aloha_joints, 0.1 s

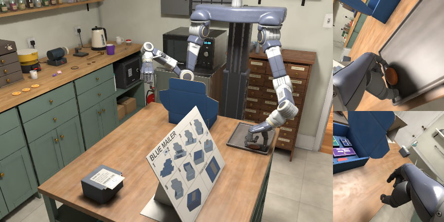R joints 20 28 37 102 34 -116 -68, 421 -375 1049, 15 9 -99, 84 51 17, 22, tips 15 21 125, 15 73 125, 6 43 74, -10 40 66, -21 39 60. L joints 37 45 -34 46 63 -83 -111, 572 290 901, 26 1 -97, -2 100 0, 45, tips 15 -6 124, 15 -87 126, 7 -44 74, -10 -40 66, -21 -39 60. Torso joints 707. Base. Camera 1801 470 1685, -79 -42 -45, -47 88 -2
[0.647, 0.794, -0.590, 0.808, 1.096, -1.453, -1.939, 0.47, 0.015, -0.006, 0.124, 0.015, -0.087, 0.126, 0.007, -0.044, 0.074, -0.010, -0.040, 0.066, -0.021, -0.039, 0.060, 0.349, 0.490, 0.650, 1.773, 0.591, -2.019, -1.189, 0.23, 0.015, 0.021, 0.125, 0.015, 0.073, 0.125, 0.006, 0.043, 0.074, -0.010, 0.040, 0.066, -0.021, 0.039, 0.060, 0.707, 0.000, 0.000, 0.000]

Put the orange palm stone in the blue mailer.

[0.646, 0.795, -0.589, 0.803, 1.096, -1.449, -1.943, 0.46, 0.015, -0.008, 0.124, 0.015, -0.086, 0.126, 0.007, -0.044, 0.073, -0.010, -0.040, 0.066, -0.021, -0.040, 0.059, 0.348, 0.490, 0.650, 1.772, 0.590, -2.019, -1.189, 0.23, 0.015, 0.021, 0.125, 0.015, 0.073, 0.125, 0.006, 0.043, 0.074, -0.010, 0.040, 0.066, -0.022, 0.040, 0.059, 0.707, 0.000, 0.000, 0.000]
